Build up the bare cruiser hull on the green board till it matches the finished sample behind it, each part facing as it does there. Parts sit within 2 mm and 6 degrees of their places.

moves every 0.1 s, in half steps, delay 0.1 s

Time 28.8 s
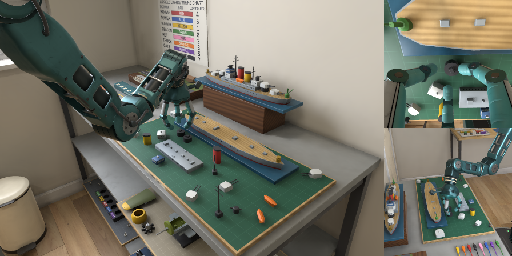C527 R481608473500600500508500400041t500471652i525514652m475514652e450569401

R502500496500510500500
R504500495500518500500
R504500495500522500500
R504502495500520500500
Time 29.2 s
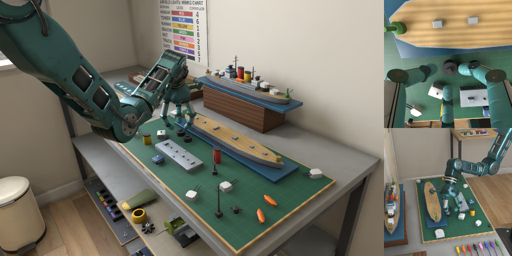C527 R482608473500600500499500400041t500471652i525514652m475514652e450569400

R502506496499512498500
R500510500
R500522500500502500500
R500530500t500503500i498499500m502499500
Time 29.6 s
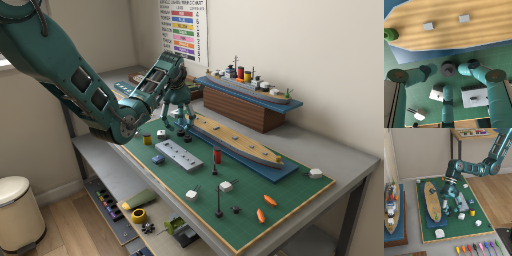C527 R482610472500600500492500400041t500471652i525514652m475514652e449570400

R500526500t500505500i496498500m504498500
R500516500t500505500i496498500m504498500
R500508500t500505500i496498500m504497500
Rt500505500i496498500m504497500
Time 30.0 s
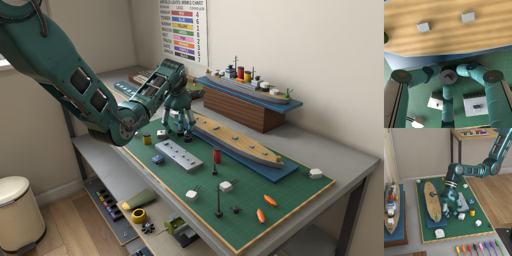C527 R482615472500600500491500400033t500476652i522512652m479512652e448570399

Rt500505500i496498500m504497500
Rt500502500i495497500m505497500
Rt500502499i496498498m504498498
Rt500504498i495497497m505497497
R500502500
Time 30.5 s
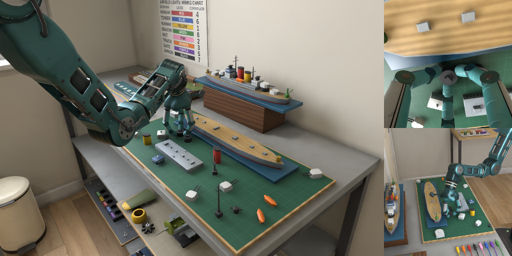C527 R482615472500600500491500400026t500479653i519511653m481511653e448571399

hold
R500498500
R502482499500498500500
R503462498502492499500
